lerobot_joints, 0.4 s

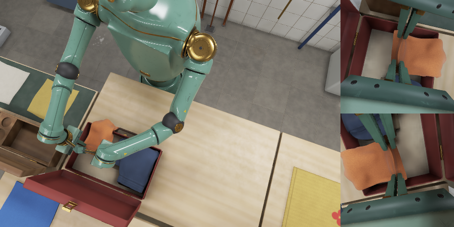R joints 68 6 -40 61 93 -125 -16, 607 -77 80, 0 21 -98, 100 9 2, 5. L joints 65 6 -42 67 92 -106 -12, 598 9 81, 6 -45 -89, -100 -8 -2, 9. Torso joints 285. Base. Camera 552 346 1060, -26 -13 -96, -46 89 0
{"right_j1.pos": 68.2, "right_j2.pos": 6.0, "right_j3.pos": -39.7, "right_j4.pos": 61.4, "right_j5.pos": 92.5, "right_j6.pos": -125.2, "right_j7.pos": -16.4, "right_grip.pos": 4, "left_j1.pos": 64.8, "left_j2.pos": 6.5, "left_j3.pos": -42.5, "left_j4.pos": 66.8, "left_j5.pos": 91.9, "left_j6.pos": -106.3, "left_j7.pos": -12.4, "left_grip.pos": 8, "t1.pos": 284.7, "forward.pos": 0.0, "left.pos": 0.0, "turn_left.pos": 0.0}

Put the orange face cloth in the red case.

{"right_j1.pos": 71.8, "right_j2.pos": 6.6, "right_j3.pos": -39.7, "right_j4.pos": 64.0, "right_j5.pos": 97.2, "right_j6.pos": -129.8, "right_j7.pos": -11.3, "right_grip.pos": 5, "left_j1.pos": 68.4, "left_j2.pos": 7.4, "left_j3.pos": -42.5, "left_j4.pos": 70.2, "left_j5.pos": 94.8, "left_j6.pos": -109.9, "left_j7.pos": -7.8, "left_grip.pos": 7, "t1.pos": 284.8, "forward.pos": 0.0, "left.pos": 0.0, "turn_left.pos": 0.0}
